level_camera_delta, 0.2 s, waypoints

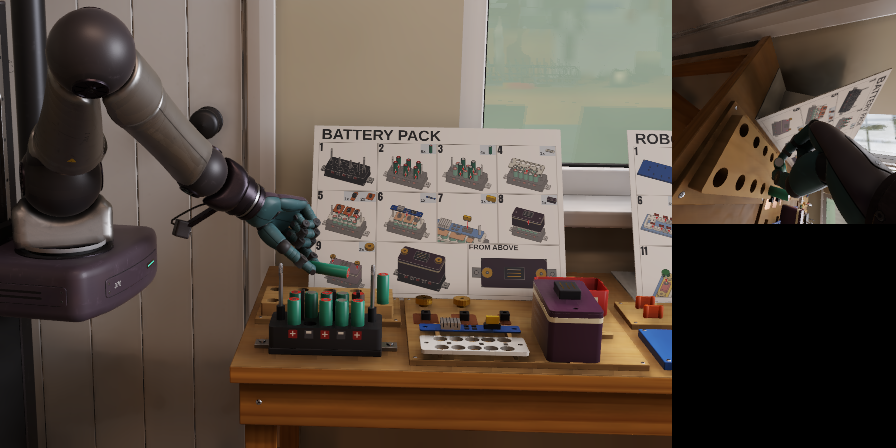R -32 407 1525, 67 72 -19, 28 -1 96, 6, tips 15 31 124, 16 59 126, 6 45 63, -10 42 56, -22 42 51. Base. Camera 475, 0 22 98, 100 -1 0

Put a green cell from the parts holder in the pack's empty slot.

R499487502523517519494t501509498i501491498m500500500r501499501l500500500 B500500500
